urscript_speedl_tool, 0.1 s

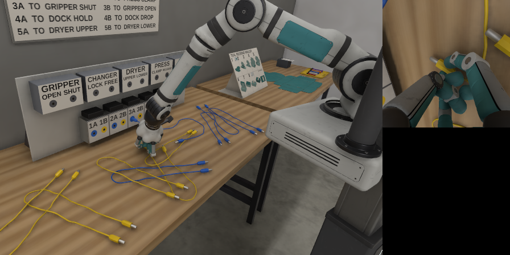R -142 578 962, -24 87 43, -17 40 -90, 29, tips 0 29 98, 10 -6 145, 15 21 107, -9 8 145, 14 5 119. Base. Camera 593, 4 45 89, 100 -9 0

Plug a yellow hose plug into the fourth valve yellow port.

speedl(in_tool([-0.002, -0.004, -0.007, 0.00, 0.00, 0.00]), a=5)
rq_move(214)
set_thumb([0.000, 0.000, 0.000])
set_index([0.000, 0.000, 0.000])
set_middle([0.000, 0.000, 0.000])
set_ring([0.000, 0.000, 0.000])
set_little([0.000, 0.000, 0.000])
set_base([0.000, 0.000, 0.00])
